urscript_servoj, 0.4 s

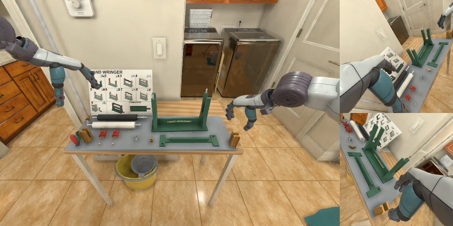R joints 136 76 -116 120 69 -48 25, 670 -359 171, 6 -10 -99, 91 41 1, 66, tips 22 15 153, 33 101 155, 9 102 155. L joints -10 119 39 111 107 -44 7, 697 299 333, 0 0 -100, -84 54 0, 119, tips 21 14 152, 30 -130 154, 6 -130 154. Torso joints 443. Base. Head -4 38. Camera 220 -6 591, 79 -6 -62, -8 -100 0
servoj([2.3811, 1.3338, -2.0322, 2.0870, 1.1959, -0.8453, 0.4412]) # right
rq_move(113) # right
set_thumb([0.022, 0.015, 0.153]) # right
set_index([0.033, 0.101, 0.155]) # right
set_middle([0.009, 0.102, 0.155]) # right
servoj([-0.1659, 2.0758, 0.6805, 1.9398, 1.8704, -0.7671, 0.1174]) # left
rq_move(0) # left
set_thumb([0.021, 0.014, 0.152]) # left
set_index([0.030, -0.130, 0.154]) # left
set_middle([0.006, -0.130, 0.154]) # left
set_torso([0.443])
set_base([0.000, 0.000, 0.0000])
set_head([-0.0765, 0.6639])

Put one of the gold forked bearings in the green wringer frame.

servoj([2.3576, 1.3240, -2.0202, 1.9512, 1.6001, -0.7566, -0.1461]) # right
rq_move(129) # right
set_thumb([0.022, 0.016, 0.153]) # right
set_index([0.033, 0.100, 0.155]) # right
set_middle([0.009, 0.101, 0.154]) # right
servoj([-0.1598, 2.0766, 0.6772, 1.9404, 1.8728, -0.7685, 0.1171]) # left
set_torso([0.441])
set_base([0.000, 0.000, 0.0001])
